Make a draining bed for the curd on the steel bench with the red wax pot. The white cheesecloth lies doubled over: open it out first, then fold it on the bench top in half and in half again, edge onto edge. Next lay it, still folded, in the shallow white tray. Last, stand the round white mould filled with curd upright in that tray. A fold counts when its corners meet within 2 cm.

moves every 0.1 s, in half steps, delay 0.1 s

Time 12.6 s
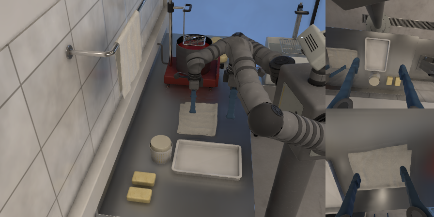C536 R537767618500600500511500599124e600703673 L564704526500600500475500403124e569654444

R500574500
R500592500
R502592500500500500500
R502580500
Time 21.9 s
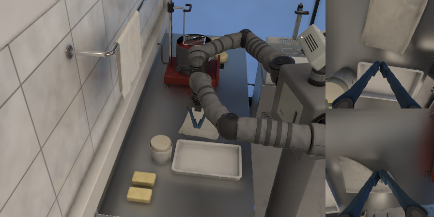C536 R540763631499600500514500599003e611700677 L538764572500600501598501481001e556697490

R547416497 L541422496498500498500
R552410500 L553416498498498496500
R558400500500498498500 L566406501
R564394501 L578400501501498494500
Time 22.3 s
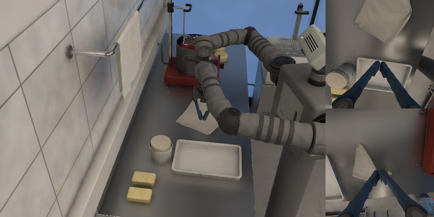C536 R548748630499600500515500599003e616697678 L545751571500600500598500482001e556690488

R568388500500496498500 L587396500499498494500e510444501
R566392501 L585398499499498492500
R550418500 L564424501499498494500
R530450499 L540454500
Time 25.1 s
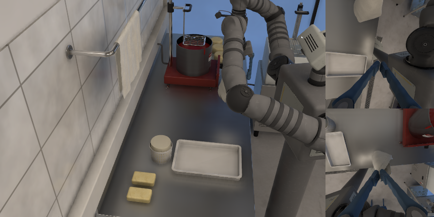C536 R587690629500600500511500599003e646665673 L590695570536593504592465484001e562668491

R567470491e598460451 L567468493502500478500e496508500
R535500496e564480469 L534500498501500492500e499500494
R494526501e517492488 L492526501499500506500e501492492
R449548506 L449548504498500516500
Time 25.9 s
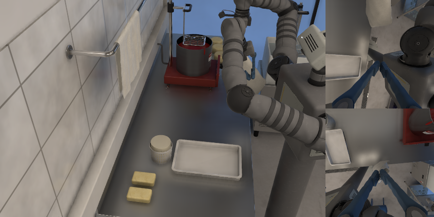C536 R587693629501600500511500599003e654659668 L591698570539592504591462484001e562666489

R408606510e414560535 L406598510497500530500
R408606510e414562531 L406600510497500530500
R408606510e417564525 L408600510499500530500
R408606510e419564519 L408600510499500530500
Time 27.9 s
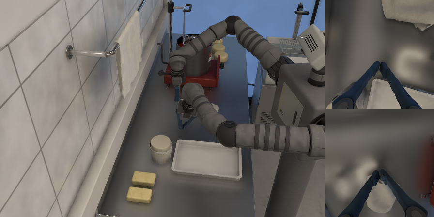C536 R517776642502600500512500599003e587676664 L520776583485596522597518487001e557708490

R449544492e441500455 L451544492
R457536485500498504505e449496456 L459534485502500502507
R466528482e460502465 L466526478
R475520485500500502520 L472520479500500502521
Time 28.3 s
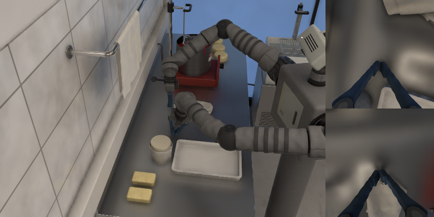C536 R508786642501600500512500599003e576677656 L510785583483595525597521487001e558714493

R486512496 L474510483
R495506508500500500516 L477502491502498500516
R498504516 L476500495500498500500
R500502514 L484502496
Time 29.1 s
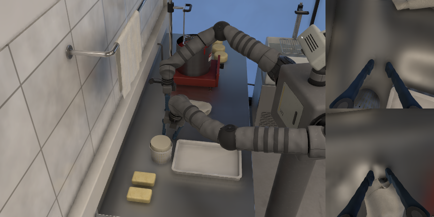C536 R504789642501600500511500599037e573678654 L503787580483595525597521488037e559715494

hold
R500502502502500500503
hold
R500500502 L496502500
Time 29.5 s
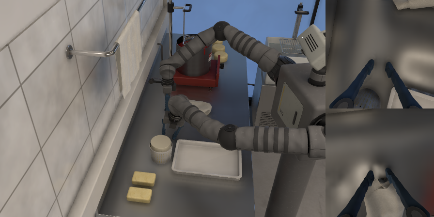C536 R504789642500600500511500599038e573678654 L502787580483595525597521488037e559715494

R500492500500500500500 L496494500500500502503
R500480500 L498484500
R504460498500494500500 L506466501500500500500
R511444495500486500496 L514452500496500498500
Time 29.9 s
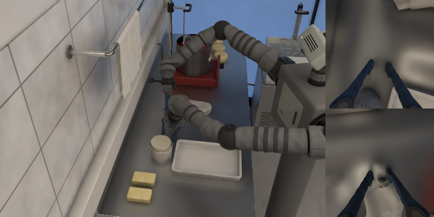C536 R504788643500600500511500599040e573678654 L502786580482595525597521488037e559714494

R523440489500466500500 L533446496491500493495
R538444482500444500493 L553448494485500490492
R553450478500424500500 L573454494481500486500
R565456479500414498500 L583460493479500486500
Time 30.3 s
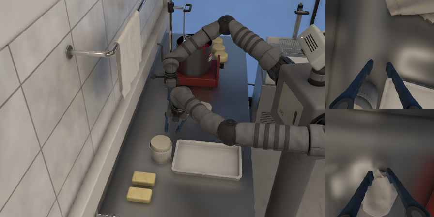C536 R508777641499600500488499599038e578672656 L508777579485597520598518487037e558708493

R581468491500408498500 L589472496482498484500
R596482507500406498500 L593484500485496486500
R608496522500406498500 L596496505487496489500e501492506
R615504531500408496500 L598504507489494489500
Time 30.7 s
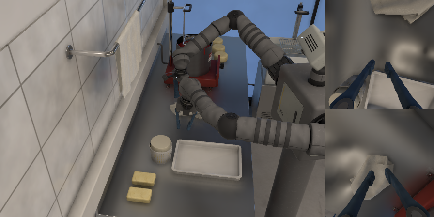C536 R522772640499600501438499579033e591668663 L523772579493599510599509487032e558701494

R617508533500408496500e608508546 L596506509491494491500
R619510533500410496500e603490530 L594508508493494491500
R607508530500418498500e587470514 L584508507493494491500
R594508527500432498500 L572508508
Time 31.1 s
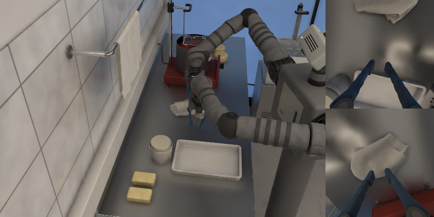C536 R542773645499600500406499535033e609669671 L539773580497600505599503490032e558701495

R566504519500452498500 L550504506495496493500
R539502512500474498500 L528502503
R515502506500488498500
hold
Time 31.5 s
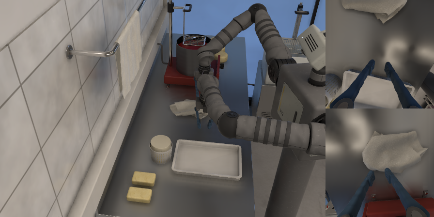C536 R552774648499600500400499509033e619663671 L547774581500600503600500492032e558701496

R502500502
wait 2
R500500500
R494500499500504500500
R480498498500512500500
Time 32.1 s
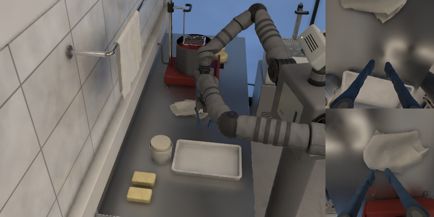C536 R553774648500600500400500508033e619663671 L548774581500600502600500492032e558701497

R458496493500526500500
R427492490500544500500
R401488487500560500500
R387486485500568500500
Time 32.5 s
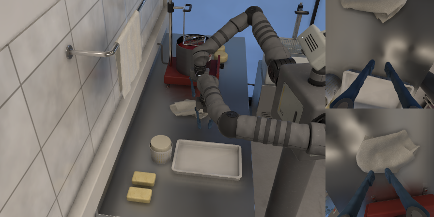C536 R545773647500600500403500525033e615667672 L548774581500600502600500492032e558701497

R383488485500572500500
R385494481500570502500
R390502480500566502500
R402516479500558502500
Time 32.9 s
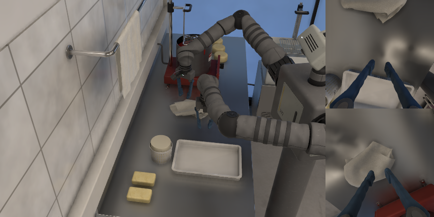C536 R525771645501600500422501562033e599670668 L548774581500600502600500492032e558701497

R414528480500550502500
R431532484500540504500
R445528488500532504500
R463518492500520504500
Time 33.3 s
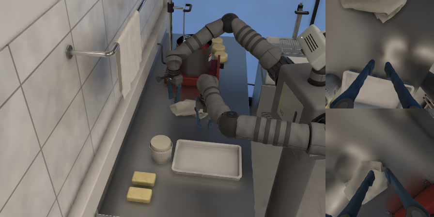C536 R511776642501600500443501582033e583670659 L548774581500600502600500492032e558701497

R478510496500512502500
hold
hold
hold
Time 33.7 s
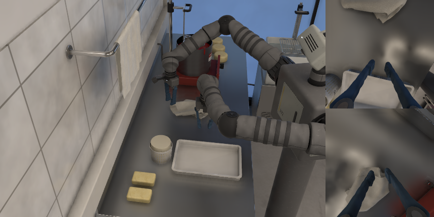C536 R508778641501600500450500586033e579672656 L548774581500600502600500492032e558701497

hold
R502512500
R502524500
R504536502
R502540502
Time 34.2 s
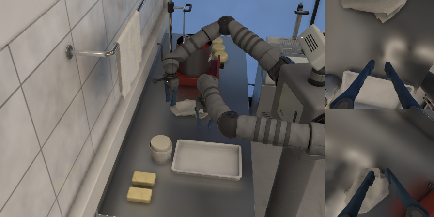C536 R508779641500600500449500586033e578672657 L548774581500600502600500492032e558701497

R502538500
R502534500
R500522500
R500512500500500500467
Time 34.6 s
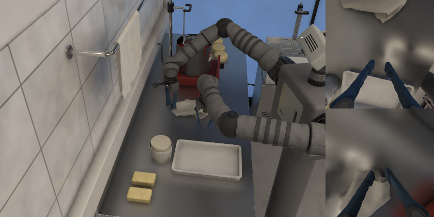C536 R508786641500600500449500586033e577675656 L548774581500600502600500492032e558701497

hold
R498502500
R500502500
hold
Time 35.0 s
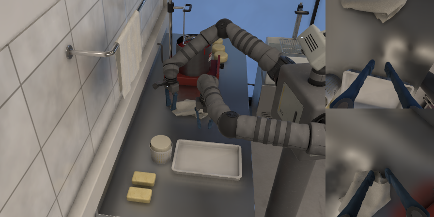C536 R508787641500600500449500586033e576676656 L548774581500600502600500492032e558701497

hold
R500500500
hold
hold
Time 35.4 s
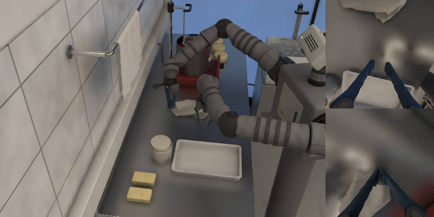C536 R508787641500600500449500586002e576676656 L548774581500600502600500492032e558701497

hold
hold
hold
hold
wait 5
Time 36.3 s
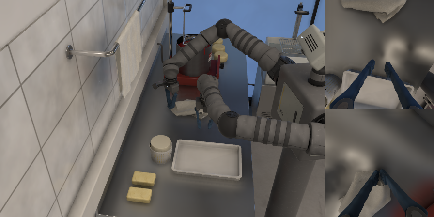C536 R508787641500600500449500586002e576676656 L548774581500600502600500492032e558701497

hold
hold
hold
hold
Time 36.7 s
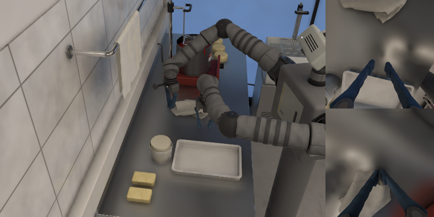C536 R508787641500600500449500586002e576676656 L548774581500600502600500492032e558701497

hold
hold
hold
hold
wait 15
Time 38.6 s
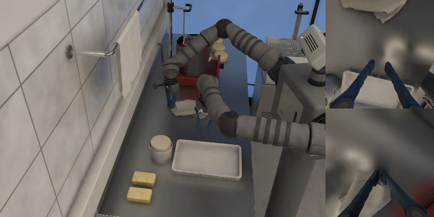C536 R508787641501600500449500586002e576676656 L548774581500600502600500492032e558701497

hold
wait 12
R502494500 L500494496
R506484499 L501488492
R512468497500500502500 L502476484502500500500
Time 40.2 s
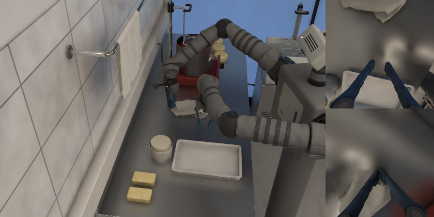C536 R508787641500600500449500586002e576676656 L548773580500600502600500492032e558701497

R519452496 L500464478504500500503
R525434495499504506500 L497452470512498501500
R529418489497506508500e567468534 L494442463522498500508
R532400483496510514500 L491434455532496500500
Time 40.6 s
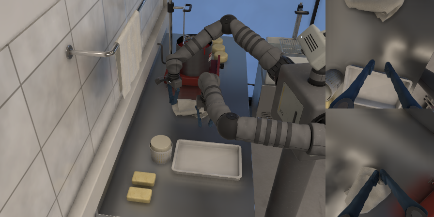C536 R511780641498600500450499586002e581672659 L548768577500600505600501493032e557698491

R534390480494512515500 L489428453540494498512
R534382480494512517500 L487426450546494499500e494538356
R535380478492512519500 L486424448548494499505e504548358
R533380477494512519500 L486426448548494499500e515554365
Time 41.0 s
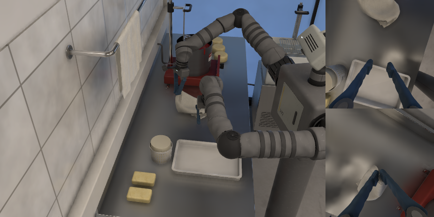C536 R516762638488599497455497589002e597667666 L546756570499596527600502496045e554701469

R533380475494514519500 L485428450546494499500e522556376
R527380473494514519500 L487436456544494499500
R523378470492514519500 L486446462542496499505
R520378468492514519500 L487452468540496500500
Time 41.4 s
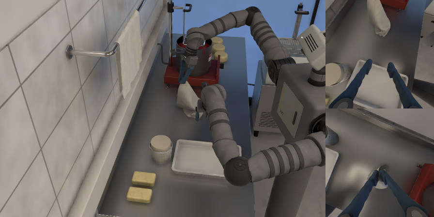C536 R522739633474596494464496593002e613667672 L543743560497583555600503501054e557710447

R516378466494514519500e544486503 L485456470538496500500
R514378463494514519500 L487458470538496500500
R514376463494514521500 L485460470538496500504
R514376463492514521500 L487460470538494500500
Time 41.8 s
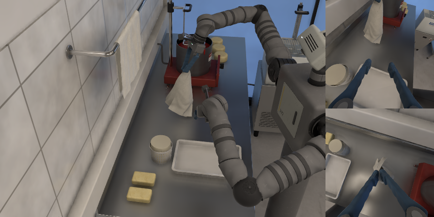C536 R525718627462592493472496596002e622665673 L541735555495569573600503504058e563720434

R514378463492514521500 L487460470536494500500
R512384465492512519500 L489462473534496500500
R510388467494512519500 L489468475530496499500
R508396469494510517500 L490476481526498501500
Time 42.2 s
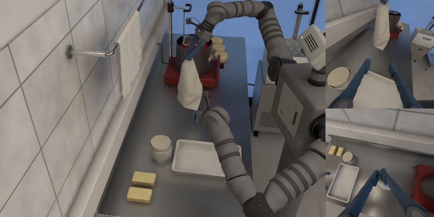C536 R527697621450586493481497598002e627660671 L539728550493552585600502507059e570730425

R505402470494510515500 L493482487520498500500
R501406472494508513500 L495486491518498500500
R501410474494508513500 L497488492516498500500
R501418474494508513500e506468481 L497490492514498500500
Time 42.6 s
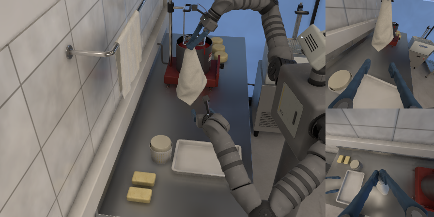C536 R528682616443582493486498599002e630653667 L538725548492542590600501509059e575737422

R500428478497506512500 L497492494512498499500
R500450484497504508500
R499470492 L498496498506500501500
hold
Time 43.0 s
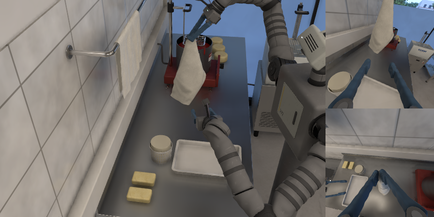C536 R528669612437577494490500600002e632647664 L537724546491535593600500510059e578740421

R500494500500500502500
hold
hold
hold
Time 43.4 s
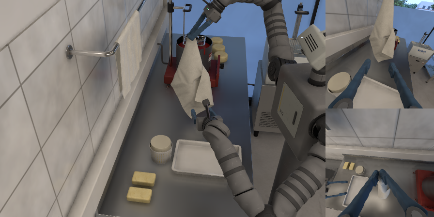C536 R528668612436577494490500600002e632647664 L537724546491534594600500510059e579741421

hold
hold
hold
hold
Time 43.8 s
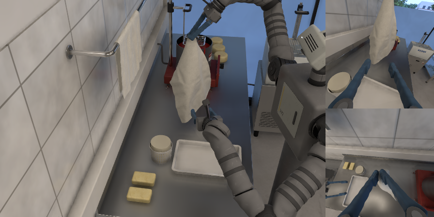C536 R528668612436577494490500600002e632647664 L537724546491534594600500510059e579741421

hold
hold
hold
hold
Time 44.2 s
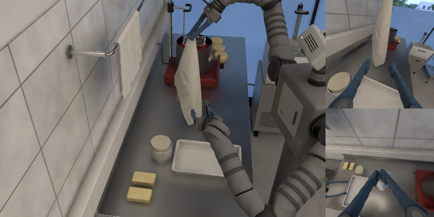C536 R528668612436577494490500600002e632647664 L537724546491534594600500510059e579741421

hold
hold
hold
hold
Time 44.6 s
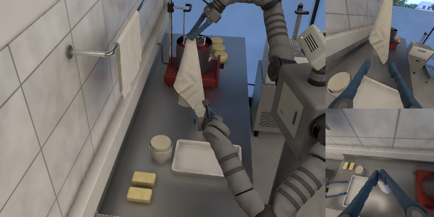C536 R528668612436577494490500600002e632647664 L537724546491534594600500510059e579741421

hold
hold
hold
hold
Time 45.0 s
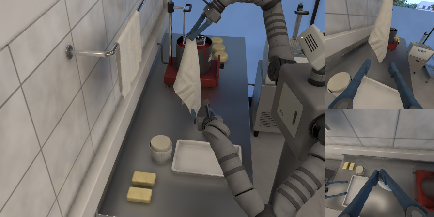C536 R528668612436577494490500600002e632647664 L537724546491534594600500510059e579741421

hold
hold
hold
hold
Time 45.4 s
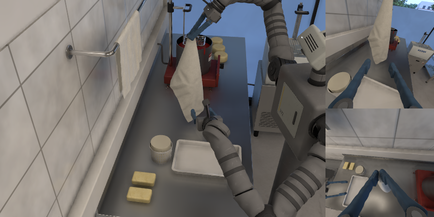C536 R528668612436577494490500600002e632647664 L537724546491534594600500510059e579741421

hold
hold
hold
hold
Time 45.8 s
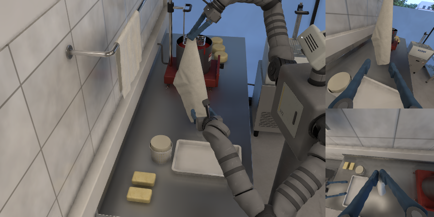C536 R528668612436577494490500600002e632647664 L537724546491534594600500510059e579741421

hold
hold
hold
hold
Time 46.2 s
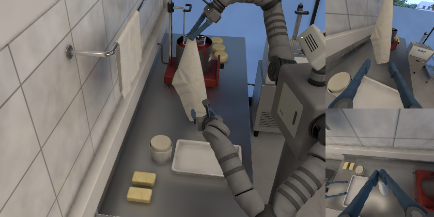C536 R528668612436577494490500600002e632647664 L537724546491534594600500510059e579741421

hold
hold
hold
hold
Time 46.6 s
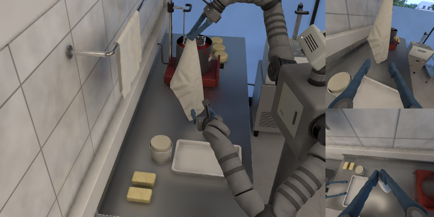C536 R528668612436577494490500600002e632647664 L537724546491534594600500510059e579741421

hold
hold
hold
hold
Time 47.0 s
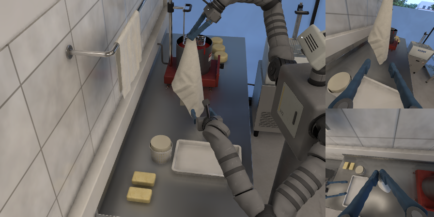C536 R528668612436577494490500600002e632647664 L537724546491534594600500510059e579741421

hold
hold
hold
hold
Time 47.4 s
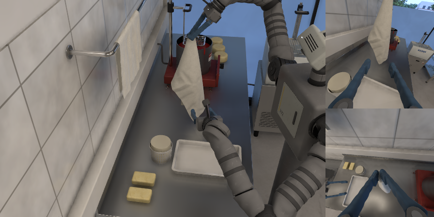C536 R528668612436577494490500600002e632647664 L537724546491534594600500510059e579741421

hold
hold
hold
hold
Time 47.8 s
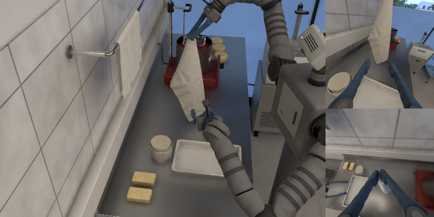C536 R528668612436577494490500600002e632647664 L537724546491534594600500510059e579741421

hold
hold
hold
hold
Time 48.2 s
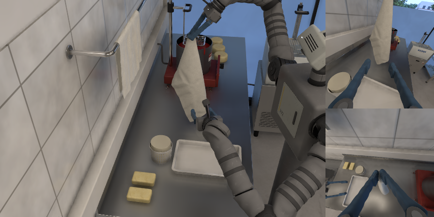C536 R528668612436577494490500600002e632647664 L537724546491534594600500510059e579741421

hold
hold
hold
hold
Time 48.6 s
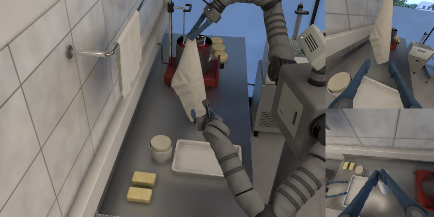C536 R528668612436577494490500600002e632647664 L537724546491534594600500510059e579741421

hold
hold
hold
hold
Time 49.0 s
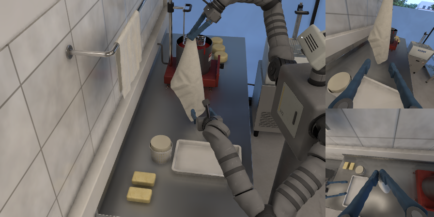C536 R528668612436577494490500600002e632647664 L537724546491534594600500510059e579741421

hold
hold
hold
hold
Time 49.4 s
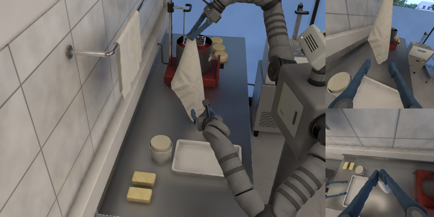C536 R528668612436577494490500600002e632647664 L537724546491534594600500510059e579741421

hold
hold
hold
hold
hold
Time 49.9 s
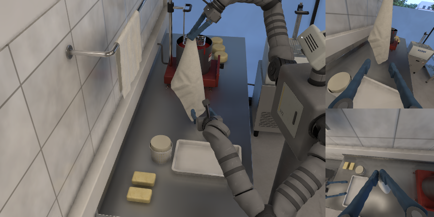C536 R528668612436577494490500600002e632647664 L537724546491534594600500510059e579741421

hold
hold
hold
hold
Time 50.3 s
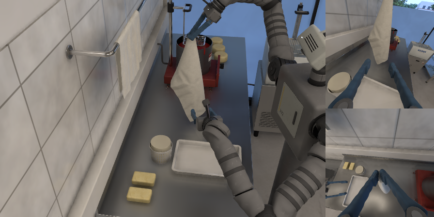C536 R528668612436577494490500600002e632647664 L537724546491534594600500510059e579741421

hold
hold
hold
hold
